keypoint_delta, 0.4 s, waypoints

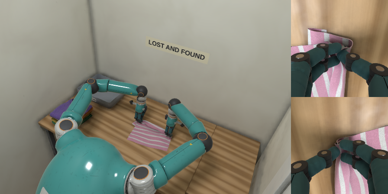R 196 1060 961, 0 100 -1, -52 0 -85, 0, tips 0 -8 143, 12 8 145, -12 8 145. L 7 1062 1078, 0 100 0, 53 0 85, 0, tips 0 5 142, 12 -5 144, -12 -6 144. Base. Camera 1885, 2 63 78, 100 -4 0

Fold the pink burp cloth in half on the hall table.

R500500500500499501500499501t500515491i500489495m500489495 L500500500502499505498499498t500487492i500509495m500511495
